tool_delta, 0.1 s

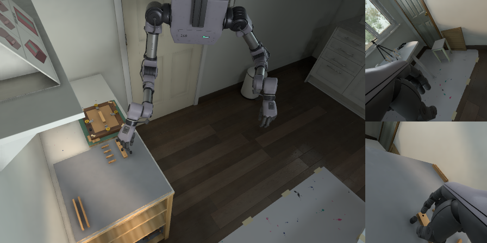R -220 1076 774, -2 100 -6, -37 -6 -93, 13, tips 15 27 124, 22 66 125, 5 44 74, -11 40 66, -27 38 59. L 533 940 895, -1 100 -1, -4 1 100, 34, tips 15 -23 124, 23 -71 125, 5 -71 125, -11 -40 66, -27 -38 60. Base. Camera 1142, 6 73 68, 100 -8 0

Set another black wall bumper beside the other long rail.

R504505509500500500500t500500500i500500500m500500500r500500500l500500500 L500500500500500500501t500500500i500500500m500500499r500500500l500500499 B500500500
